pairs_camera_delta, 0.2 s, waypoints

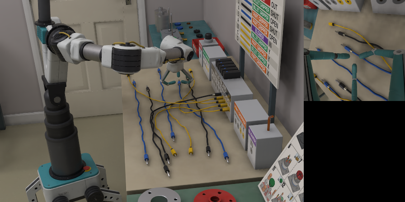R 132 -88 2047, 17 50 85, -5 86 -50, 30, tips 0 -21 167, 18 11 167, -19 11 168. Base. Camera 877, -6 -89 -45

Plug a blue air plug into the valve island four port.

position x=-11 y=-1 z=+14 rotation rx=-0.6 ry=-5.9 rz=-0.4 grip=-1 thumb thumb_x=+0 thumb_y=+0 thumb_z=+0 index index_x=+0 index_y=+0 index_z=+0 middle middle_x=+0 middle_y=-1 middle_z=+0 | base forward=+0 left=+1 turn_left=+0.0
